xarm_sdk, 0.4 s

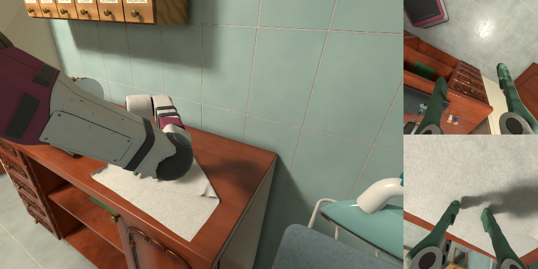R 337 -380 28, 1 1 -100, -43 -90 -1, 46. L 532 383 208, 0 0 -100, 0 100 0, 100. Camera -233 -418 465, 85 -20 -49, -23 -97 1
right.set_servo_cartesian([336.5, -380.4, 27.9, -179.1, 0.1, -25.6])
right.set_gripper_position(388)
left.set_servo_cartesian([532.4, 382.5, 208.4, 180.0, 0.0, 180.0])
left.set_gripper_position(850)

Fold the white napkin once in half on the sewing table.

right.set_servo_cartesian([336.5, -379.7, 14.6, -179.4, 0.1, -26.1])
right.set_gripper_position(201)
left.set_servo_cartesian([532.2, 382.6, 208.5, 180.0, 0.0, 180.0])
